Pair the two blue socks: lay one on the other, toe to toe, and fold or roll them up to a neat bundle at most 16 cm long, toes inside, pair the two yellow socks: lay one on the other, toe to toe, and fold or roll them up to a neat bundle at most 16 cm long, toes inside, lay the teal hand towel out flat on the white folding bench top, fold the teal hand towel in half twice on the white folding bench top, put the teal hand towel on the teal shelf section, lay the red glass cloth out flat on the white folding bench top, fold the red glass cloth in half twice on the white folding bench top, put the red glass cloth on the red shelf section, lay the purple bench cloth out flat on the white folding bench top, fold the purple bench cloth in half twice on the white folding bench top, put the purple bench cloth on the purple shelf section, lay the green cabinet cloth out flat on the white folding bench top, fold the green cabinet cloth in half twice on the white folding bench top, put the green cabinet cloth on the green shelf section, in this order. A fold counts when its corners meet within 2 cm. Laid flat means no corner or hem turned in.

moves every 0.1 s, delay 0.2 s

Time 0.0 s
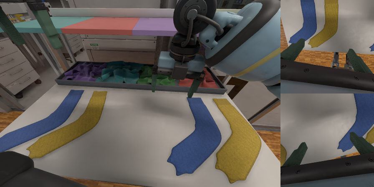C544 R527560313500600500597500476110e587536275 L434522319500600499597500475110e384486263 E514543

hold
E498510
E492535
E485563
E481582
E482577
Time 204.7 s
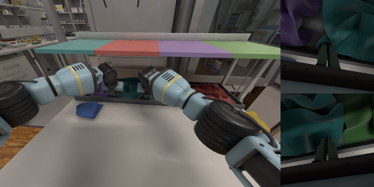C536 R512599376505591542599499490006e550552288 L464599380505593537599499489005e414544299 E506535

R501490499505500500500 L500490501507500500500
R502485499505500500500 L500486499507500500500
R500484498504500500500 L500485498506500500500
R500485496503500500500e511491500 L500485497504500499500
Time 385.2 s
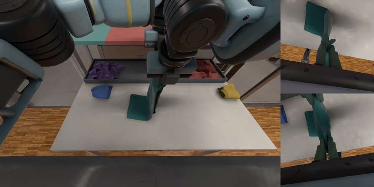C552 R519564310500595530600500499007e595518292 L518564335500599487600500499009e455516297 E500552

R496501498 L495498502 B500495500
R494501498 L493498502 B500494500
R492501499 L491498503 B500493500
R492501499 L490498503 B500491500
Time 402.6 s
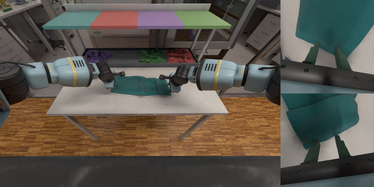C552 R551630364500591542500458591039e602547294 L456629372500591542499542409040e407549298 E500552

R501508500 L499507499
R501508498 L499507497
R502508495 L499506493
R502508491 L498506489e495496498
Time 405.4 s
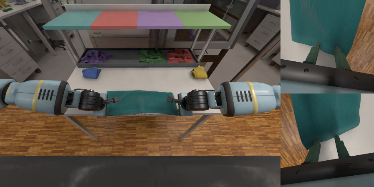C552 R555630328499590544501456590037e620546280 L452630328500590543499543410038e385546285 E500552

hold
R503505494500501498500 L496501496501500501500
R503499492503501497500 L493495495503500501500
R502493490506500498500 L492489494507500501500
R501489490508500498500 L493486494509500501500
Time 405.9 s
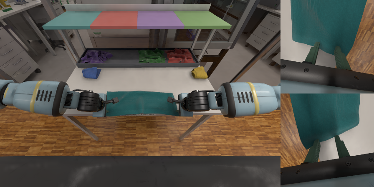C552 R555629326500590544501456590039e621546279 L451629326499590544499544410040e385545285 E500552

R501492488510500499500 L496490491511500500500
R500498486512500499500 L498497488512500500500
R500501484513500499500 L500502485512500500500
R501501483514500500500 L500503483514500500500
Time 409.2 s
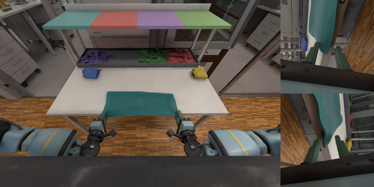C552 R554632317501534594500406534040e622577267 L449636318500535594499594465040e382578271 E500552

R499500502 L500504499
R500499501 L500504498
L500503497
R500499500 L500503496
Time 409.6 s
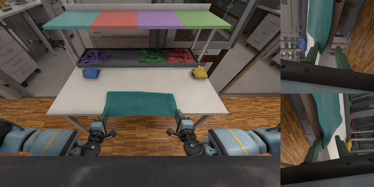C552 R554632318501534594500406534040e622577267 L449638318499535594499594465041e382579271 E500552

L500503494e501499501
R500499500
L500503496
hold
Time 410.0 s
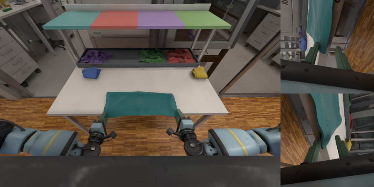C552 R554632318501534594500406534040e622577267 L449638316500534594499594466041e383580271 E500552

hold
hold
R500499500500500500493 L499501499499500500492
R499499500500500501487 L499499499499500500486
R499499499 L500498500
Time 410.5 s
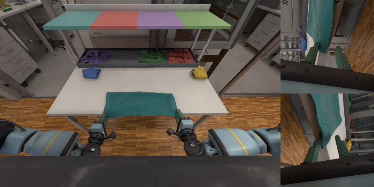C552 R554632318501534594500406534040e622577267 L449638316500534594499594466041e383580271 E500552

R499499499500500500493 L500495502499500500491
R500498499 L500493502
R500499499500500500493 L500494502500500500494
L500494501
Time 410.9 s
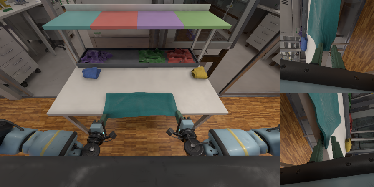C552 R554632317500534594500406534020e622577267 L449637316500535594499594465019e382579271 E500552

R500501499500500500495 L500495501500500500495
R500501498 L500495502
R500502498 L500496501500500500495
R500502499 L500497501
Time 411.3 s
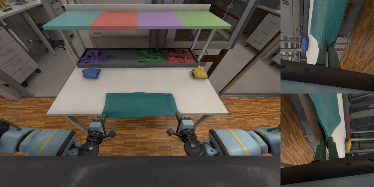C552 R554631317500534594500406534007e622577267 L449634316500535594499594465005e381578271 E500552

R500502500
L500499500
hold
hold
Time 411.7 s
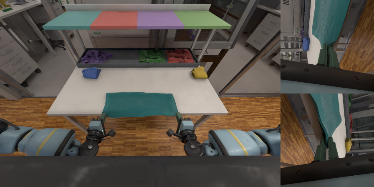C552 R554632317500534594500406534007e622577267 L449633317500535594499594465003e381577271 E500552

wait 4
R500500499
hold
R500501499
Re498499504
hold
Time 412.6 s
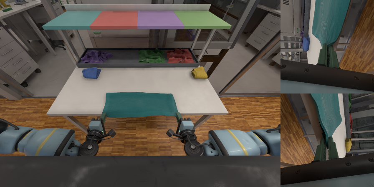C552 R554632316500534594500406534007e622577267 L449633316500535594499594465003e381577271 E500552

hold
R500497499 L500497500
R500494498 L500495498
R500492498 L500492497501500499500
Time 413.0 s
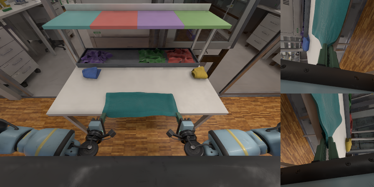C552 R554632316500534594500406534007e622577267 L449632316500535594499594465003e381577270 E500552

R500490499 L500490498e498494501
R500487501 L500487501
R500485503 L500485504
R500484505 L500484505
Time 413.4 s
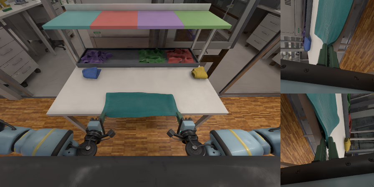C552 R554629315500534594500406534007e623576267 L449629315500534594500594466003e380576270 E500552

R500484507 L500484506
R500487507 L500486507
R500491505 L500491505
R500495502 L500495503
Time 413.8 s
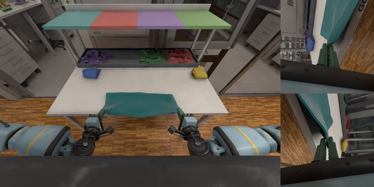C552 R554622318500534594500406534007e624572267 L449623318500534594500594466003e378572271 E500552

hold
hold
hold
hold
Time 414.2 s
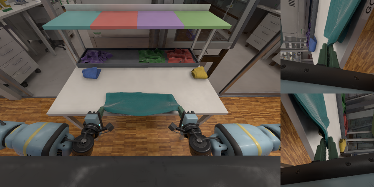C552 R554620319500534594500406534007e625571267 L449620319500534594500594466003e378571271 E500552

R500500500
R500502500
R500505499
R500509498
R500513497e496506502
R501517496e495508502
R501518496500501500500e495509500
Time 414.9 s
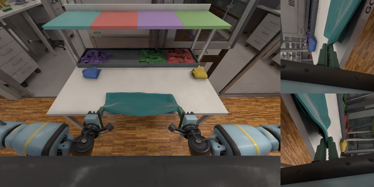C552 R554622318500534594500406534007e624572267 L449620319500534594500594466003e378571271 E500552

R501516496e495509499
R501514496
R500511497
R500506499
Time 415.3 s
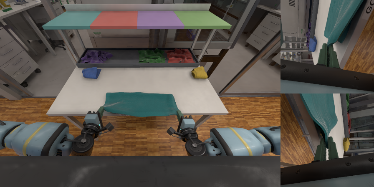C552 R554629317501534594501406534007e622575267 L449620319500534594500594466003e378571271 E500552

R500504499500500500508
R500503499
R500503499500500500512
hold
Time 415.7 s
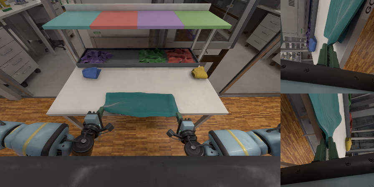C552 R554632316501534594501406534010e622577267 L449620319500534594500594466003e378571271 E500552

R500501500500500500507
R500501500
hold
hold
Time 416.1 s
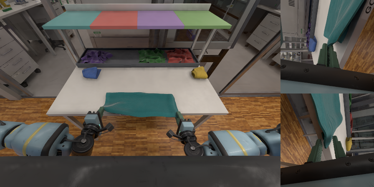C552 R554633316501534594500406534029e622578267 L449620319500534594500594466003e378571271 E500552

R500500499500500500507
hold
hold
hold
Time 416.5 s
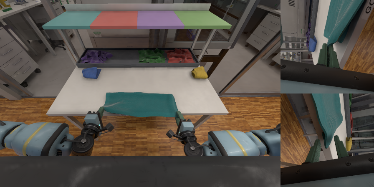C552 R554633316501534594500406534036e622578267 L449620319500534594500594466003e378571271 E500552

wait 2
R501500500500500500497
R502499499500500500494
R503499498
R504499498500500500496
R504499499
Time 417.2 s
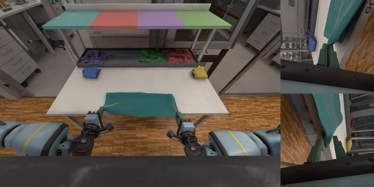C552 R555633315501534594501406534030e622578266 L449620319500534594500594466003e378571271 E500552

R503499499
hold
hold
R500500500500499500494
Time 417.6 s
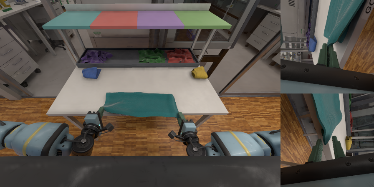C552 R556633314501534594500406534026e623577265 L449620319500534594500594466003e378571271 E500552

hold
hold
hold
R500499500500500500493
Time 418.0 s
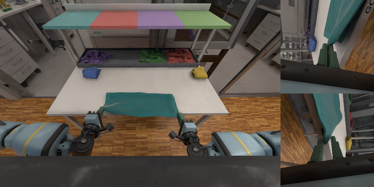C552 R556633314500534594500406534020e624577265 L449620319500534594500594466003e378571271 E500552

hold
hold
hold
R500500500500500500495
hold
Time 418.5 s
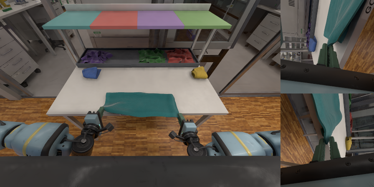C552 R556632314500534594500406534013e624576265 L449620319500534594500594466003e378571271 E500552

hold
hold
R500500500500500500495
hold
hold
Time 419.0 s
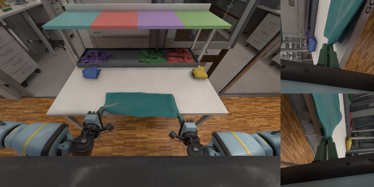C552 R556632314500534594500406534006e624576265 L449620319500534594500594466003e378571271 E500552

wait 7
R500497502499500500500 L500498501
R500492503498500500500 L499496502499500500500
R500486506497500500500 L499492505498500501500e498489503
R499480508497501500500 L499488507497500501500e497486504
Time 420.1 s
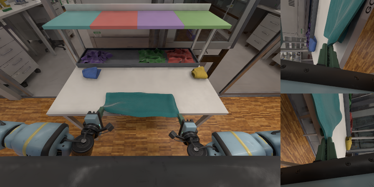C552 R556632315500535594500406535002e624576265 L449620319500534594500594466003e378571271 E500552

R499475510496501500500 L499486508496500500500
R500472512496500500500e506479505 L499485509495500500500
R500471514496500500500 L499483511495500500500
R500473514495500500500 L499482512495500500500
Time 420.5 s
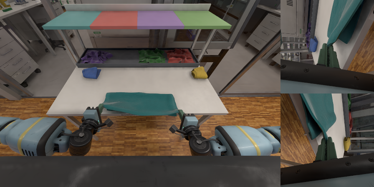C552 R556624318501539592500408539002e626571266 L449615322500539592499592461003e376566272 E500552

R500473515495500500500 L498481513495500500500
R500472517496500500500 L498480515496500500500
R500472520496500500500 L498478518496500500500
R501470523495500500500e501475506 L499476521495500500500e499476504
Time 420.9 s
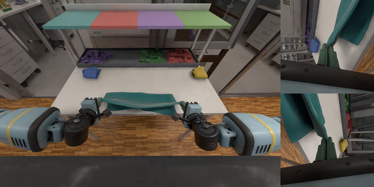C552 R556612324501545589500411545002e628562267 L448607327500545589499589455003e374559272 E500552

R501469526495500500500e499473507 L499474523494500500500
R500469527494500500500 L499473524494500500500
R499470527494500500500 L499473525495500500500
R500469528495500500500 L499472526495500500500
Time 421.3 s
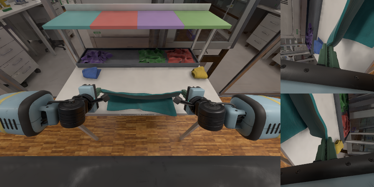C552 R556599334501551586500414551002e629552270 L448597336500551586499586449003e374550274 E500552

R501470528495500500500 L499473527495500500500
R501471528495500500500 L500473527495500500500
R501474527496500500500 L500475525496500500500
R500474526497500500500e491482509 L500475525496500500500e508482507
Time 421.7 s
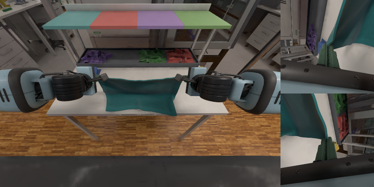C552 R556586346501558582500418558002e627543273 L447585347500558582499582442003e375541276 E500552

R500475526497500500500 L499477526497500500500e510483508
R500475527497500500500 L500476526497500500500
R500476528497500500500 L499477527497500500500
R500475529497500500500 L500476529497500500500
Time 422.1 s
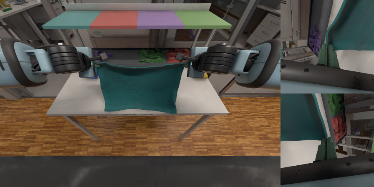C552 R556574357501562578500422562002e623535276 L447575358500562578499578438003e379534279 E500552

R500475530497500500500 L499476530497500500500
R500476530497500500500 L500475530497500500500
R500477529497500500500 L500477529497500500500
R501477529497500500500 L500477529498500500500
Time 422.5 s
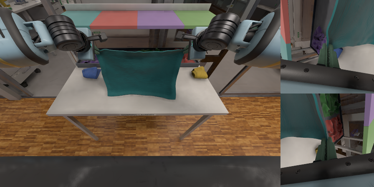C552 R556564370501566575500425566002e617530281 L447564370500566575499575434003e384529283 E500552

R501480527498500500500e481488511 L499480526498500500500e519488510
R501482524498500500500 L499482523498500501500
R501485520 L500484520498500501500
R501488516499501500500 L500487517
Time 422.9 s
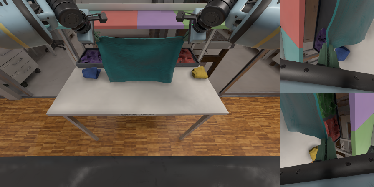C552 R557554382501569572500428569002e609526287 L447555383500569572499572431003e393525288 E500552

R500491512 L500491512
R500494507499500500500 L499494507
L500497503
hold
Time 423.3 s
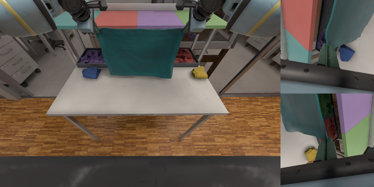C552 R557549390501571571501429571002e603523290 L447549390500571571498571429003e399522291 E500552

R500500500 L500500500499500500500
hold
hold
hold
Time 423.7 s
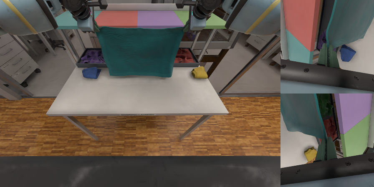C552 R557548391501571570501430571002e602523290 L447549391500571571498571429003e400522292 E500552

hold
hold
hold
hold
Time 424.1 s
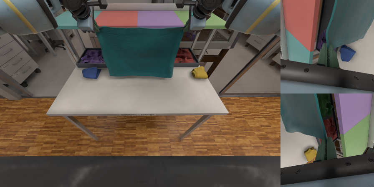C552 R557548391501571570501430571002e602523290 L447549391500571570498570429003e400522292 E500552

hold
hold
hold
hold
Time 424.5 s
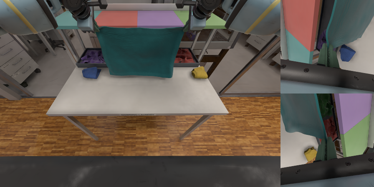C552 R557548391501571570501430571002e602523290 L447549391500571570498570429003e400522292 E500552

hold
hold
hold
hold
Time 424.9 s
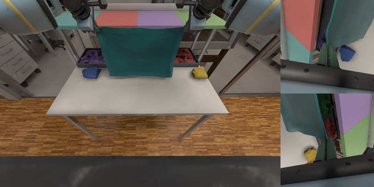C552 R557548391501571570501430571002e602523290 L447549391500571570498570429003e400522292 E500552

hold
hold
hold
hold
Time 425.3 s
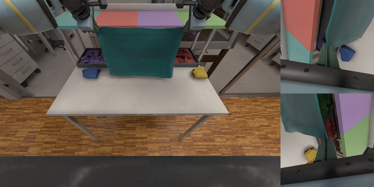C552 R557548391501571570501430571002e602523290 L447549391500571570498570429003e400522292 E500552

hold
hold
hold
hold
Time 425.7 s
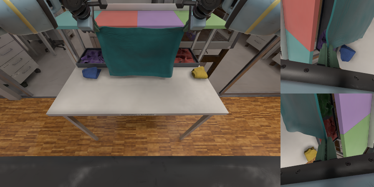C552 R557548391501571570501430571002e602523290 L447549391500571570498570429003e400522292 E500552

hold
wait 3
R500503497 L500502497
R499506493 L499505493500499500500
R499509489 L499510489
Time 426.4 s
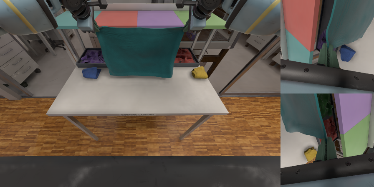C552 R557549390501571570501430571002e602523290 L447549391500571570498570429003e400522292 E500552

R499512485 L499512486
R499515483500500500500 L499514483
R499516482 L499515482500500499500
R499518480500500500500 L499517481
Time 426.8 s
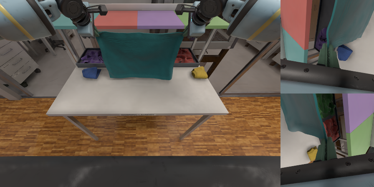C552 R556553385501571571500429571002e605525289 L447553386499571571499571429003e396523290 E500552

R500519479 L500518480
R500521478501500500500e515505490 L500520478500500500500e487504492
R500523476 L500522476
R500524474 L500524474501500500500
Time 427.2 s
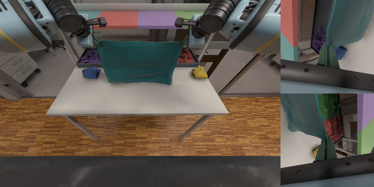C552 R556561377501570571501429570002e611528285 L447560377500571571500571429003e390527287 E500552

R500525473500500500500 L501526472
R500527472501500500500 L501526472501500500500
R500528471501500500500 L500527471
R500527471501500500500 L500528471501500500500
